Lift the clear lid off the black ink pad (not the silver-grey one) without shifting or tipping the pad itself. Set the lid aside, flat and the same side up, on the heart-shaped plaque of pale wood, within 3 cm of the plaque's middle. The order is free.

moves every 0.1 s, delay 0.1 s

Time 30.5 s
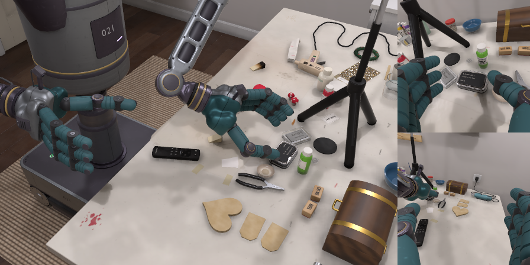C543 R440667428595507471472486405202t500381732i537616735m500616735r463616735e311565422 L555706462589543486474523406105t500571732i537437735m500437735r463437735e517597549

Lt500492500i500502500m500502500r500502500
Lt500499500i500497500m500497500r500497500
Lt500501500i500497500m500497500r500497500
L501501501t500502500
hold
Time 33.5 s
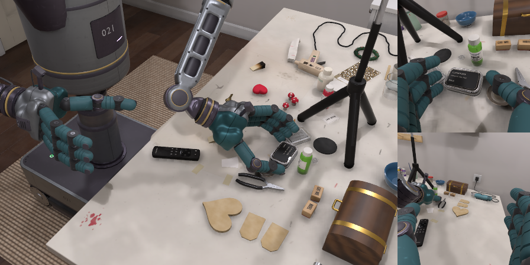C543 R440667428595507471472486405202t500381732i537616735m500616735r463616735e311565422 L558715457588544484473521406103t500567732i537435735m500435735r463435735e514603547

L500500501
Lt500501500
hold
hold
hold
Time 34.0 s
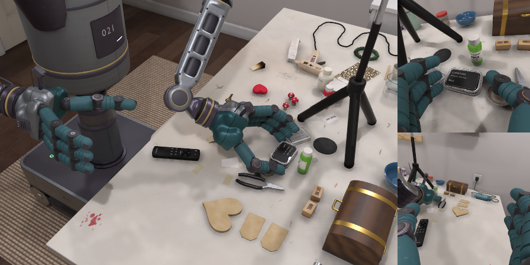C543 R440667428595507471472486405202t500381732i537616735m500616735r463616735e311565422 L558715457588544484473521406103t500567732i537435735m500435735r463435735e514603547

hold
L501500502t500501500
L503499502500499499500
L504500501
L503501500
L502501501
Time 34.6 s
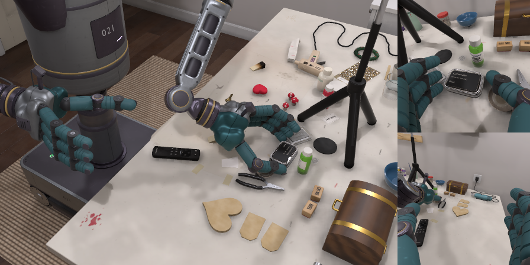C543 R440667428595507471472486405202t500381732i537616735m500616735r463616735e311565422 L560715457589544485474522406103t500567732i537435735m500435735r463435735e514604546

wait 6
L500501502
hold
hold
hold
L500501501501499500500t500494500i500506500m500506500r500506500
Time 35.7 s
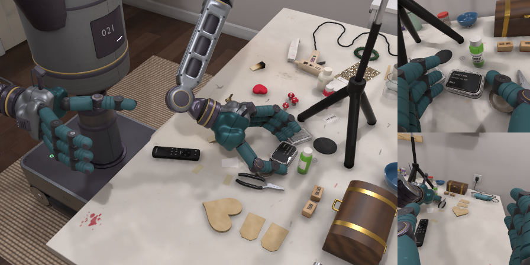C543 R440667428595507471472486405202t500381732i537616735m500616735r463616735e311565422 L560715457589543485474521406104t500568732i537435735m500435735r463435735e514604547

L500501499501498500500t500489500i500511500m500511500r500511500
L499502497501497500500t500488500i500512500m500512500r500512500
L498503495501497500500t500488500i500512500m500512500r500512500
L498504495501497500500t500502500i500512500m500512500r500499500
L498505496501497500500t500497499i500501499m500501499r500503499
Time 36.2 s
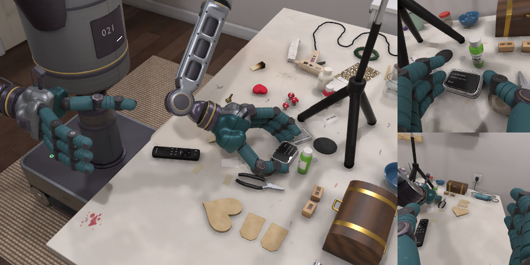C543 R440667428595507471472486405202t500381732i537616735m500616735r463616735e311565422 L560716455590543489477524406080t500558732i537450735m500450735r463438735e511605543

Lt500488498i500502499m500502499r500510498
L499504500t500480496i500505498m500505498r500517498
Lt500478495i500509498m500509498r500519497
Lt500477495i500510498m500510498r500523497
Li500507499m500507499r500526497
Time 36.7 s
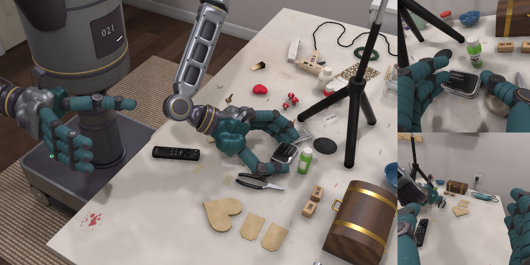C543 R440667428595507471472486405202t500381732i537616735m500616735r463616735e311565422 L560716455590543492480524405065t500552731i537459733m500459733r463435735e509606542

Lt500480496i500505500m500505500r500528497
Li500503500m500503500r500529496
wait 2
Lt500486498i500498501m500498501r500523498
Lt500491499i500495501m500495501r500520498
Lt500494499i500494501m500494501r500518498
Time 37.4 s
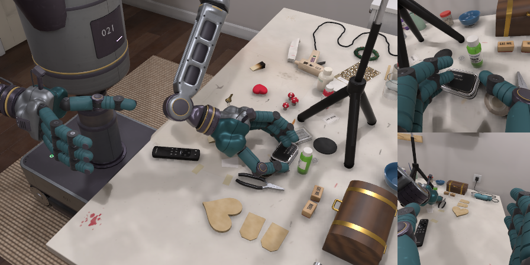C543 R440667428595507471472486405202t500381732i537616735m500616735r463616735e311565422 L560716455590543492479525405059t500550731i537463733m500463733r463434735e509606542

Lt500495500i500494501m500494501r500517499
L500501501t500496500r500516499
L500498501t500496500i500497501m500497501
L500495500t500496500r500514499
L499493500t500496499i500498500m500498500
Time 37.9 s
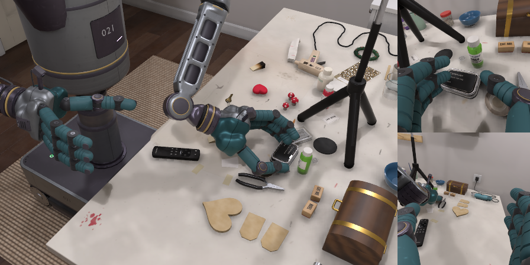C543 R440667428595507471472486405202t500381732i537616735m500616735r463616735e311565422 L560715455590544492479524405068t500554732i537457734m500457734r463436735e510605542

L499494500
hold
Lt500495499i500499500m500499500
Lr500511499
hold
L500497502
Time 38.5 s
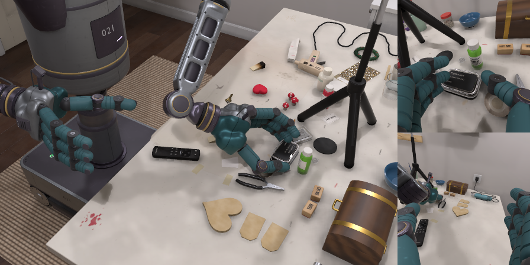C543 R440667428595507471472486405202t500381732i537616735m500616735r463616735e311565422 L560714454590544492479524405071t500555732i537455734m500455734r463437735e510604542

L500491502
L499485501
L496480500500502500500
L491479497500506500500
L486480494500511500500
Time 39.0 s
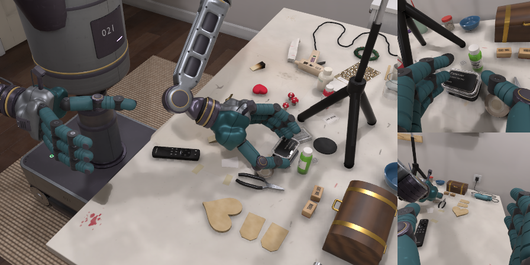C543 R440667428595507471472486405202t500381732i537616735m500616735r463616735e311565422 L559707454589543489477524406072t500555732i537455734m500455734r463437735e513598544

L481484491500515500500
L478488489500517500500
L478491487500519500500
L479494486499519500500e509484511
L480496486499520500500e509485512
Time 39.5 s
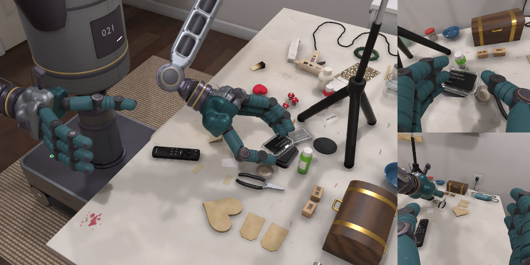C543 R440667428596507471472486405202t500381732i537616735m500616735r463616735e311565422 L548700448583544465451524416072t500555732i537455734m500455734r463437735e519586549

L480499487500520500500e509485513
L482498487500520500500
L482500487500520501500
L483500487499520501500
L484501487499521501500
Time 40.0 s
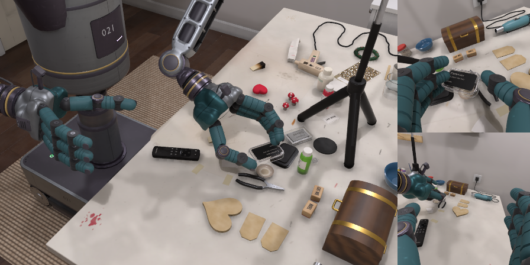C543 R440667428595507471472486405202t500381732i537616735m500616735r463616735e311565422 L537699439565543437424524439072t500555732i537455734m500455734r463438735e523580555

L485500487499521501500
L485500486500521501500
L484501486500521501500
L485501486500521500500
L485502485500521501500
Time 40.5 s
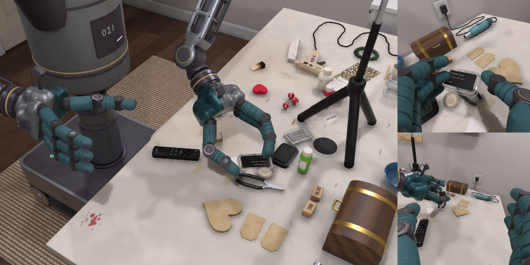C543 R440667428595507471472486405202t500381732i537616735m500616735r463616735e311565422 L529699431542543420409524465072t500555732i537455734m500455734r463438735e526575562

L485501484499521501500
L486502484499521501500
L485503484500521501500
L485503482500520501500
L483504481500520501500
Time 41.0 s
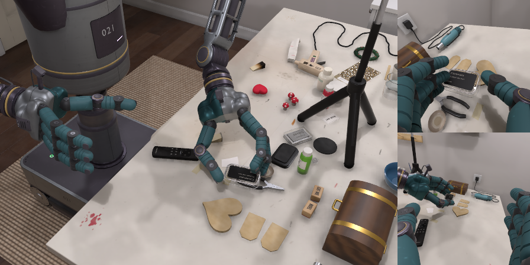C543 R440667429595507471472486405202t500381732i537616735m500616735r463616735e311565422 L520700422512543410403524499072t500555732i537455734m500455734r463438735e530580570

L486504484499518500500e506546530
L492504490499512500500e504545529
L496503495499507500500e502538525
L494501495499506501500e499536517
L495502494499506501500e497534515
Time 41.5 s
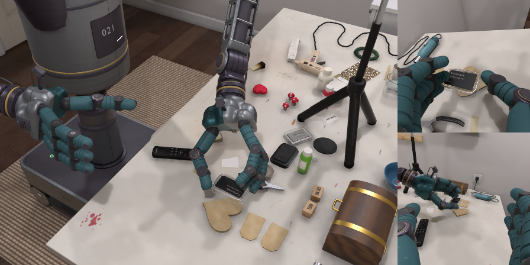C543 R440667429595507471472486405202t500381732i537616735m500616735r463616735e311565422 L514702415491543410405524521072t500555732i537455734m500455734r463438735e531597580

L498502494499505500500e497523506
L498504495499504500500e497509495
L494505492499505500500e496490478
L489508486499508500500e490477455
L488512482500509500500e485477446
